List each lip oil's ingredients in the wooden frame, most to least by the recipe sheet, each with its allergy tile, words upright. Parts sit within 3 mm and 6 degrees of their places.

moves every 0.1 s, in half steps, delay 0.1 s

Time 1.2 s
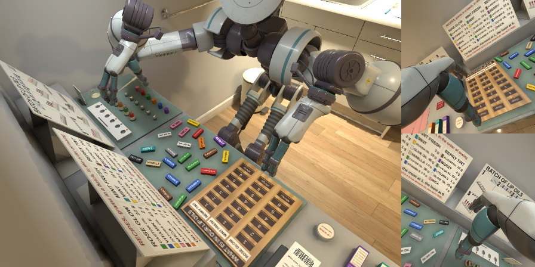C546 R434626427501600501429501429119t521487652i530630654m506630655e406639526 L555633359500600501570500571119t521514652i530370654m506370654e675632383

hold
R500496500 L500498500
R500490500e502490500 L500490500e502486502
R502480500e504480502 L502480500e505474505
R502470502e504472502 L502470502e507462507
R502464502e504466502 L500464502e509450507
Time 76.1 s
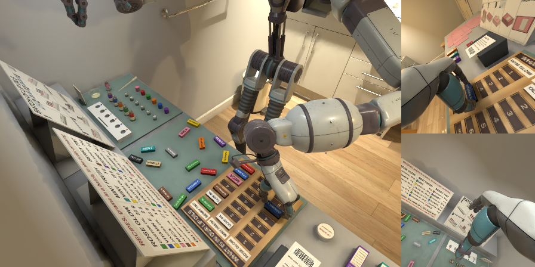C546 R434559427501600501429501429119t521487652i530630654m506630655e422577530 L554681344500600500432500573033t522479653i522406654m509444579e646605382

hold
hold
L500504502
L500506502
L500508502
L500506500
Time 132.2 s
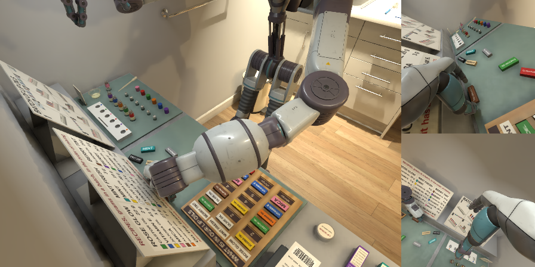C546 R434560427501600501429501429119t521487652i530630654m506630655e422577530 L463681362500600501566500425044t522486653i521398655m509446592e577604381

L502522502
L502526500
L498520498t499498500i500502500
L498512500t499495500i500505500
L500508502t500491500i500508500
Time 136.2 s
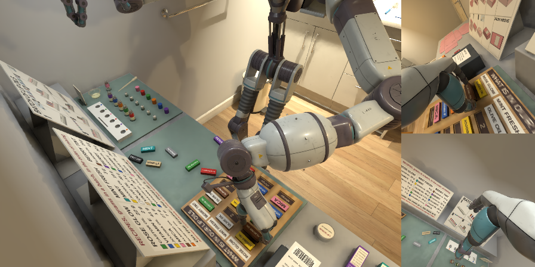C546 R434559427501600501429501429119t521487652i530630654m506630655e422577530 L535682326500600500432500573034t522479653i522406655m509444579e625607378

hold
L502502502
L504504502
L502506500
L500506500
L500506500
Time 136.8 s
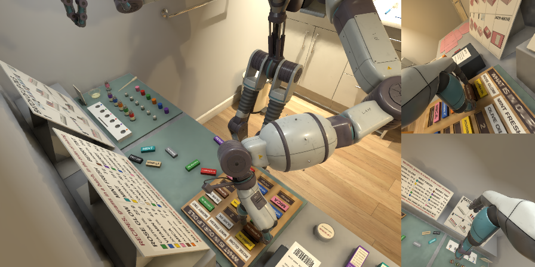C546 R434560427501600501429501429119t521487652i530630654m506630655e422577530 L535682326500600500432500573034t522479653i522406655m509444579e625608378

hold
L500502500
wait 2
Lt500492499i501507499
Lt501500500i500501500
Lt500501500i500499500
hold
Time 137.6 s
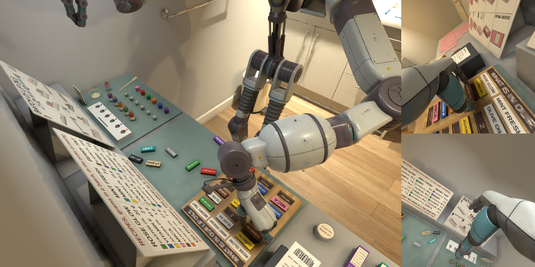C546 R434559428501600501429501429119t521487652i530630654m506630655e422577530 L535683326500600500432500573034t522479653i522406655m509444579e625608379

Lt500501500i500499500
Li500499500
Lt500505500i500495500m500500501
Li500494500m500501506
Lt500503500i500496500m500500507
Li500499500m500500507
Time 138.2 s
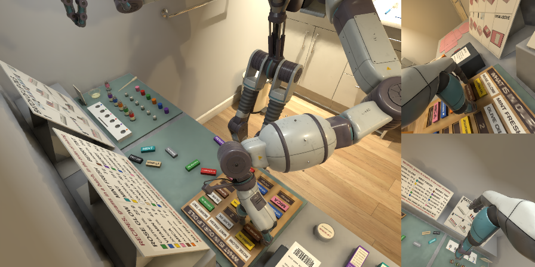C546 R434560428501600501429501429119t521487652i530630654m506630655e422577530 L535683326500600500432500573042t522485653i521400655m509444581e625608379

L500488500m500500507
L500468500t499499500m500501506
L493456511500508500500t499501500i500498500
L481458528500520500500e511478493
L464472552500536500500i500499500m500500501e511482493
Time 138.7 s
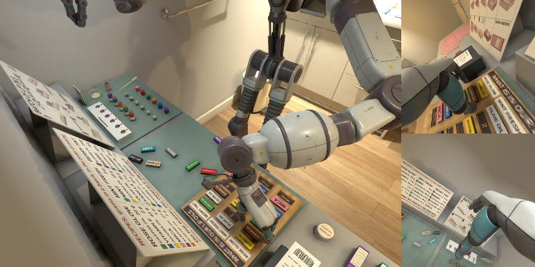C546 R434559427501600501429501429119t521487652i530630654m506630655e422576530 L535677327500600500433500575043t521485653i521399655m509445592e626606378

L445486576500554500500e510490497
L432500597502566498500e508498501
L425498604502572500500e504498500
L423498608502574502500e500498500
L424502610502574502500e496500500
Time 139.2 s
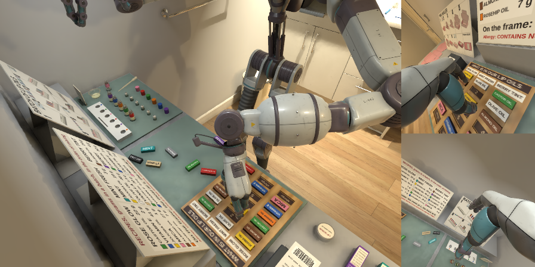C546 R434559428501600501429501429119t521487652i530630654m506630655e422576530 L522674345501600500472500596045t521486653i521397655m509445593e628604377

L422498610502574502500e490500499
L422498610502576502500e484500498
L425500606502574502500e480500498
L428500600502570502500e476500497
L437508587502562502500e474504499
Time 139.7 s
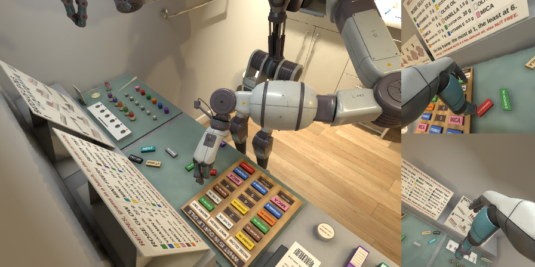C546 R434560428501600501429501429119t521487652i530630654m506630655e422577530 L499674377502600499547500588045t521486653i521397655m509445593e623604377

L452524567502548502500e478512501
L469538541504530502500e485516504
L483538520504516502500e493516505
L493526507e499510506
L500514502
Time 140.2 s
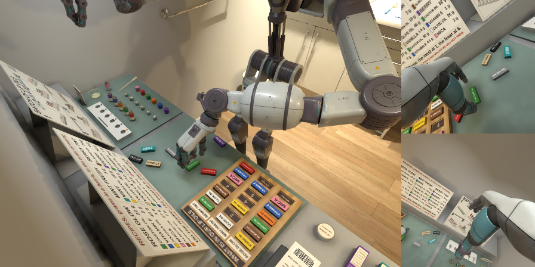C546 R434559428501600501429501429119t521487652i530630654m506630655e422577530 L487680393502600500577499564045t521486653i521397655m509445593e617607377

hold
L500502500500500500500
hold
L500506498
L500518498
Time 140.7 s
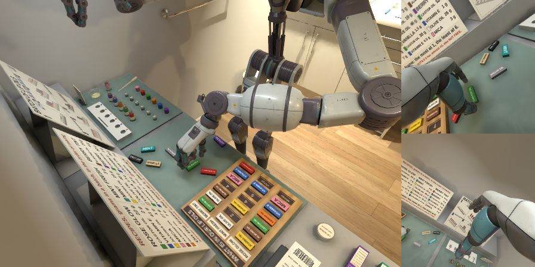C546 R434560428501600501429501429119t521487652i530630654m506630655e422577530 L487682393501600500577499564045t521486653i521397655m509445593e617607378

L502524498
L500524500
L500518500t500497500i500504500
L500510500t500493500i500507500
L498504500t500490500i500510500
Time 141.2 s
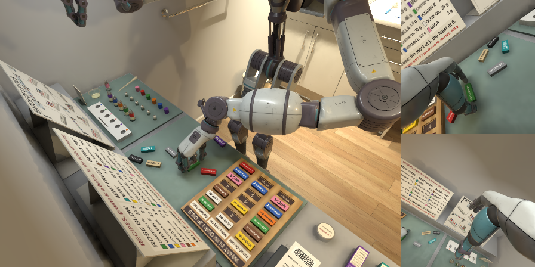C546 R434559428501600501429501429119t521487652i530630654m506630655e422576530 L487687393501600500577499564044t521486653i521398655m509445593e617610379

Lt500496500i500505500
Lt500501500i500501500
Lt501496499i501505499m500500499
Lt501490499i502510499m500501496
L502490500t501486498i502514498
L502468500m500500496
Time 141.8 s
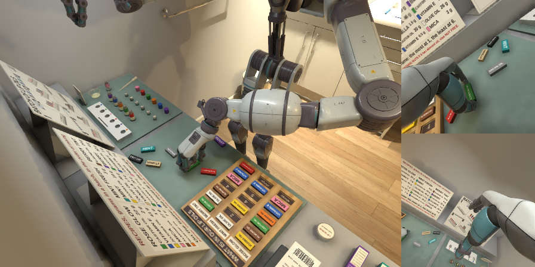C546 R434560428501600501429501429119t521487652i530630654m506630655e422577530 L487688393501600500577499564034t522480653i522406654m509445591e617610379

L505452491500508500500t500485498i501514498m500500496e514468486
L515448476500522500500m500500496e532450482
L530458455500536500500m500500496e554440482
L540470438500550500500t501485498m500500496
L547482431502558500500
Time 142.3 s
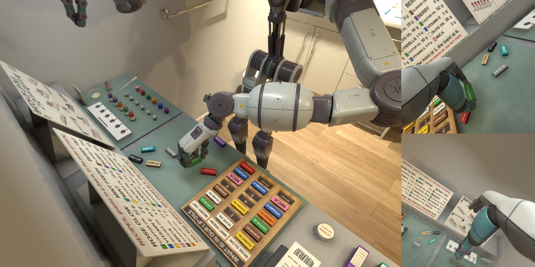C546 R434559428501600501429501429119t521487652i530630654m506630655e422576530 L490677388501600499586500552033t521479653i521406654m509446584e624601376

L542490435502554500500m500500496e548430488
L535496442502546500500e529440489
L531500447502542500500
L531500447502542500500m500498499
L533500446502540500500
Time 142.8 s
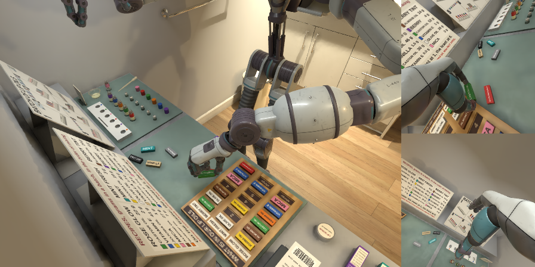C546 R434560428501600501429501429119t521487652i530630654m506630655e422577530 L501675372501600499600499507033t521479653i521406654m509446579e635585373

L533500446502540500500
L532502447502542500500
L531500447502542500500e497530506
L536502438500550498500e489552511
L545504427500560498500e473554509
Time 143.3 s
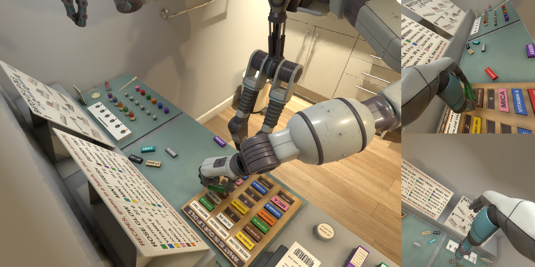C546 R434559427501600501429501429119t521487652i530630654m506630655e422577530 L509674358500600500595500468034t521479653i521406654m509444579e637586373

L545508429502558498500
L537520440502548498500
L525530459500534496500
L513534477498518496500
L505526491498508498500
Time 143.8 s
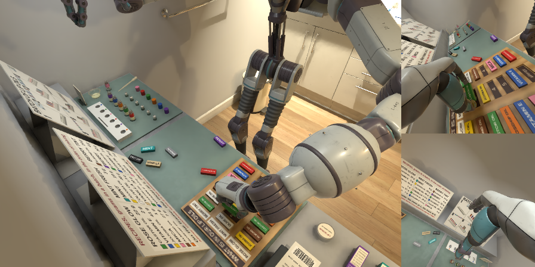C546 R434560427501600501429501429119t521487652i530630654m506630655e422577530 L520678342499600501570502429034t521479653i521406654m509444579e628596374

L502512498
hold
hold
L500502500
hold
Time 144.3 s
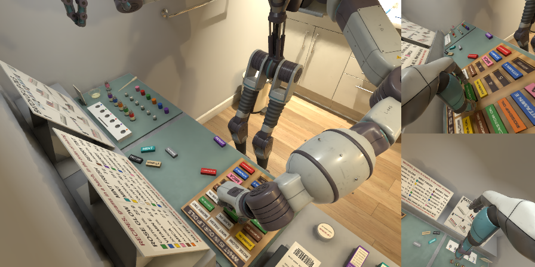C546 R434559428501600501429501429119t521487652i530630654m506630655e422576530 L520681341500600500568501426034t521479653i521406654m509444579e625598375

hold
hold
L500502500
hold
hold
hold
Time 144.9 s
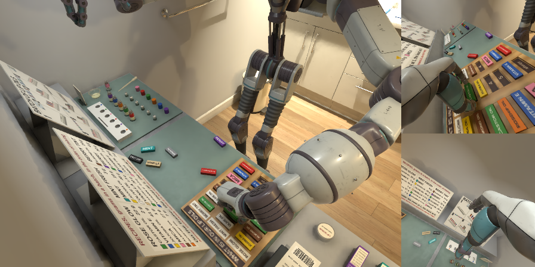C546 R434559428501600501429501429119t521487652i530630654m506630655e422577530 L520682341500600500568500426034t521479653i521406654m509444579e625598375

hold
L500502500
L500504500500498500500
L500506500
L500504500
L500504500
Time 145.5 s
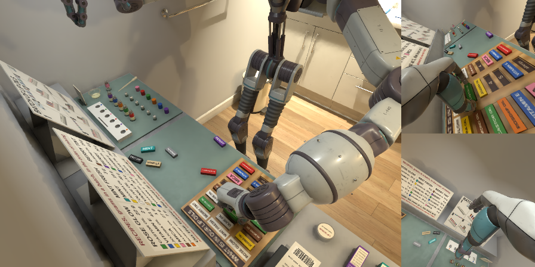C546 R434560428501600501429501429119t521487652i530630654m506630655e422577530 L520683341500600500568500427034t521479653i521406654m509444579e625598375

hold
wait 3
Lt502489499i501511499
Lt500496500i500504500
Lt500501500i500499500
hold
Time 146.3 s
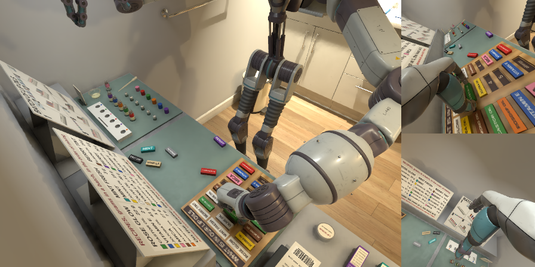C546 R434559428501600501429501429119t521487652i530630654m506630655e422577530 L520683341500600500568500427034t522480653i521406655m509444579e625598375

Lt500501500i500499500
hold
Lt500503500i500497500
Lt500505500i500494500m500501504
Lt500503500i500495500m500502509
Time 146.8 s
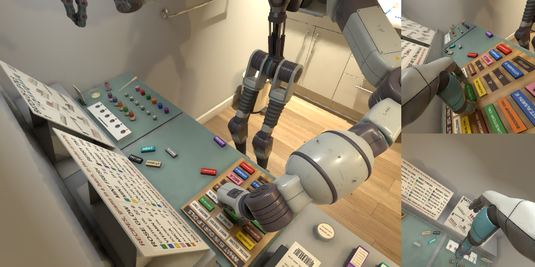C546 R434560428501600501429501429119t521487652i530630654m506630655e422577530 L520683341500600500568500427039t521483653i521403655m509444579e625598375

Li500498500m500502509
L500496500m500500507
L500478500m500500505
L498460502m499500504
L484456512500496500500
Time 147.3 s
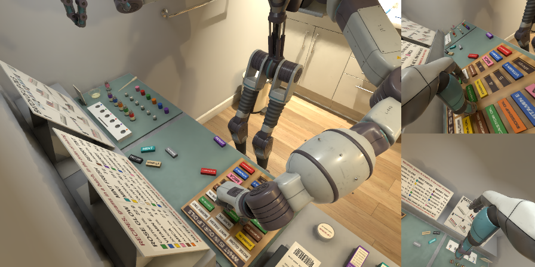C546 R434560427501600501429501429119t521487652i530630654m506630655e422577530 L520680341500600500568500427042t521485653i521399655m509446591e626598375

L465466526500492498500m500500501e498482496
L438480547500486500500e487490494
L418492561500480500500e478502497
L409500570500476500500e470508498
L403498573500474502500e462506499
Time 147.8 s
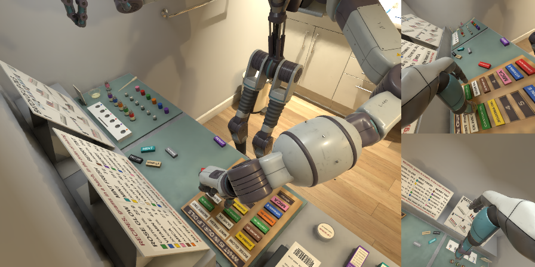C546 R434560428501600501429501429119t521487652i530630654m506630655e422577530 L506674352501600500577499436042t521485653i521399655m509446592e624595374

L400498575500476502500e456506501
L400500575500476502500e450508500
L402502577500474502500e446508500
L400500577500474502500e441504501
L398498574500476502500e433502504
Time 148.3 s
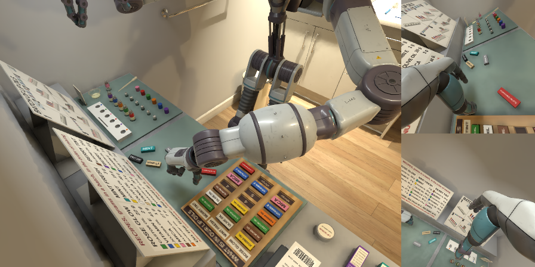C546 R434560427501600501429501429119t521487652i530630654m506630655e422577530 L479674372502600500590499456042t521485653i521399655m509446592e610597373

L402500575500476502500e427502507
L405500571500476502500e426502509
L411502568498478502500e428504514
L429518556498482502500e440514515
L447530538500486504500e454520517
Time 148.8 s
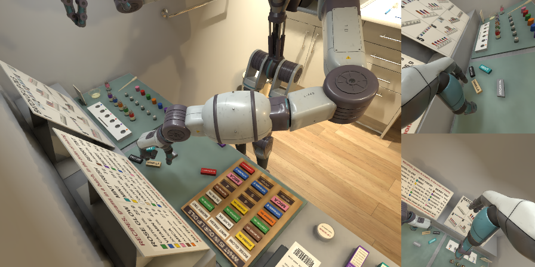C546 R434560428501600501429501429119t521487652i530630654m506630655e422577530 L454674391502600500597498476042t521485653i521399655m509446592e590597376

L471540521500492502500
L487534508
L498520502
hold
hold
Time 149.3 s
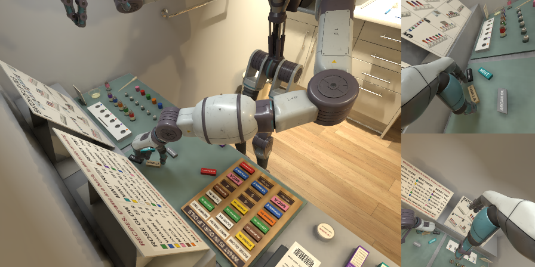C546 R434560427501600501429501429119t521487652i530630654m506630655e422577530 L448682395501600500598499481042t521485653i521399655m509446592e583601379

hold
L500514502500498500500
L500522502
L502526500
L500520498t500498500i500502500
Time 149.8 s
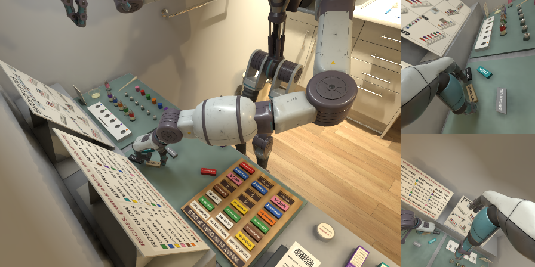C546 R434560428501600501429501429119t521487652i530630654m506630655e422577530 L448685395501600500598499482042t521485653i521399655m509446592e582603379

L500514500t500495500i500505500
L500506502t500492500i500505500
L500502500t500496500i500505500
Lt500496500i500505500
hold
Lt501491499i502509499m500500497
